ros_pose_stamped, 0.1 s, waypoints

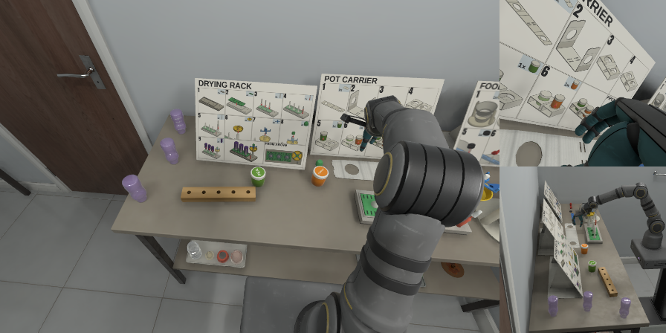R 572 -159 165, 0 -1 -100, 79 -61 0, 38, tips 13 14 104, 18 64 105, 4 64 105. Base. Head 5 50. Camera 16 165 679, 64 6 -77, 9 -100 0
pose: {position: {x: 0.5719, y: -0.1585, z: 0.1653}, orientation: {x: 0.898, y: 0.440, z: -0.001, w: 0.002}}
gripper: {position: 0.0376}
thumb: {thumb_x: 0.0128, thumb_y: 0.0141, thumb_z: 0.1042}
index: {index_x: 0.0181, index_y: 0.0642, index_z: 0.1053}
middle: {middle_x: 0.0036, middle_y: 0.0645, middle_z: 0.1050}
base: {forward: 0.0000, left: 0.0000, turn_left: 0.000}
head: {pan: 0.087, tilt: 0.873}

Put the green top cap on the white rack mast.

pose: {position: {x: 0.6032, y: -0.0782, z: 0.1247}, orientation: {x: 0.851, y: 0.525, z: 0.001, w: 0.000}}
gripper: {position: 0.0380}
thumb: {thumb_x: 0.0129, thumb_y: 0.0139, thumb_z: 0.1042}
index: {index_x: 0.0181, index_y: 0.0639, index_z: 0.1053}
middle: {middle_x: 0.0037, middle_y: 0.0646, middle_z: 0.1050}
head: {pan: 0.090, tilt: 0.886}
